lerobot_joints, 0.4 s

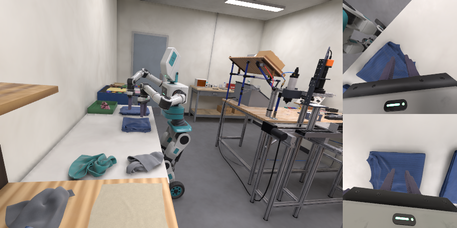R joints 121 11 -118 86 -55 69 72, 476 -9 983, 2 10 -99, -18 -98 -10, 36. L joints 89 53 -72 121 98 -105 30, 373 214 983, 0 0 -100, 64 77 0, 35. Torso joints 336. Base. Camera 576 1667 1455, -29 -91 -29, -96 27 9
{"right_j1.pos": 121.0, "right_j2.pos": 11.4, "right_j3.pos": -117.7, "right_j4.pos": 85.6, "right_j5.pos": -55.1, "right_j6.pos": 68.6, "right_j7.pos": 71.6, "right_grip.pos": 28, "left_j1.pos": 89.0, "left_j2.pos": 52.8, "left_j3.pos": -72.3, "left_j4.pos": 121.1, "left_j5.pos": 98.5, "left_j6.pos": -104.8, "left_j7.pos": 29.6, "left_grip.pos": 28, "t1.pos": 335.6, "forward.pos": 0.0, "left.pos": 0.0, "turn_left.pos": 0.0}

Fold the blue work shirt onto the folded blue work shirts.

{"right_j1.pos": 121.1, "right_j2.pos": 11.7, "right_j3.pos": -117.8, "right_j4.pos": 85.9, "right_j5.pos": -55.1, "right_j6.pos": 68.5, "right_j7.pos": 71.6, "right_grip.pos": 28, "left_j1.pos": 89.0, "left_j2.pos": 52.6, "left_j3.pos": -72.3, "left_j4.pos": 121.1, "left_j5.pos": 98.4, "left_j6.pos": -104.8, "left_j7.pos": 29.4, "left_grip.pos": 28, "t1.pos": 335.6, "forward.pos": 0.0, "left.pos": 0.0, "turn_left.pos": -11.4}
